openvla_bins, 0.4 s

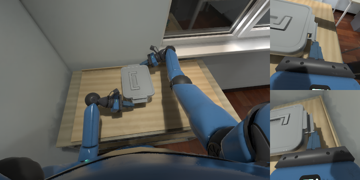R 42 -180 840, -86 36 36, -12 -83 54, 0. L -21 90 673, 86 18 48, 13 83 -54, 0. Base. Camera 708, 0 -54 -84

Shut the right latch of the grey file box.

128 124 125 128 128 128 1 129 127 116 128 128 128 0 128 128 128
